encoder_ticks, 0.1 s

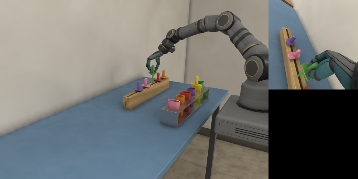R joints 40 47 27 68 14 46 -62, 610 -142 149, 0 0 -100, 87 49 0, 9, tips 12 28 104, 20 50 105, 5 49 104. Torso joints 586. Base. Camera 6 1024 452, 50 -81 -30, -85 -53 1
2504,2581,2356,2821,2206,2575,1341,9,12,28,104,20,50,105,5,49,104,586,0,0,2048

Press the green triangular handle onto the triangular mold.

2618,2451,2399,2978,2260,2575,1283,0,13,32,103,20,46,104,5,47,104,586,0,0,2048
